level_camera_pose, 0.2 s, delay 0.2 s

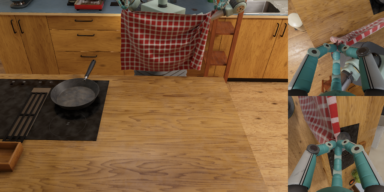R -108 526 1505, 3 86 -50, -58 -40 -71, 0, tips 0 -8 147, 8 5 148, -1 7 145. L 428 525 1495, -38 85 -36, -90 -42 -6, 2, tips 0 13 145, 7 -2 145, -6 -2 146. Camera 980, 0 62 79, 100 -1 0
R473632626503586450442460429000t500500500i500500500m500500500 L607631624462585464410458494002t500500500i500500500m500500500

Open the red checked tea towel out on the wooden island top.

R473631626503586450442460429048t500533475i460477458m532475463 L607631624462585464410458494039t500472480i465518465m536519463
